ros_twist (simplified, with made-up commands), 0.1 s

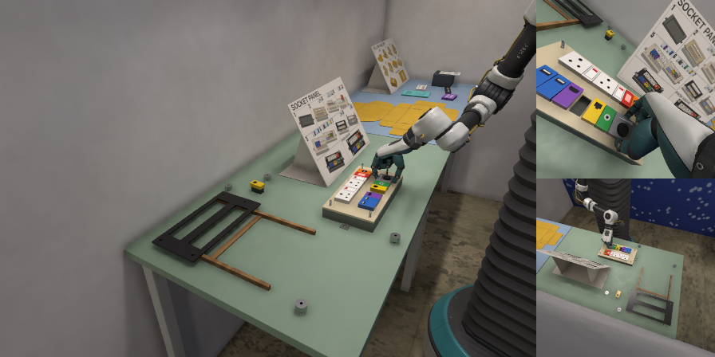R 291 -432 52, 2 0 -100, 28 -96 1, 25, tips 13 19 124, 14 72 125, 7 45 63, -10 43 56, -22 41 51. Base. Camera 1183 75 599, -55 -68 -48, -76 65 -4

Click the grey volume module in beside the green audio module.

twist: {linear: {x: 0.002, y: 0.002, z: 0.005}, angular: {x: 0.00, y: 0.00, z: 0.00}}
gripper: {position: 0.010}
thumb: {thumb_x: 0.000, thumb_y: 0.000, thumb_z: 0.000}
index: {index_x: 0.000, index_y: 0.000, index_z: 0.000}
middle: {middle_x: 0.000, middle_y: 0.000, middle_z: 0.000}
ring: {ring_x: 0.000, ring_y: 0.000, ring_z: 0.000}
little: {little_x: 0.000, little_y: 0.000, little_z: 0.000}
cmd_vel: {linear: {x: 0.000, y: 0.000}, angular: {z: 0.00}}
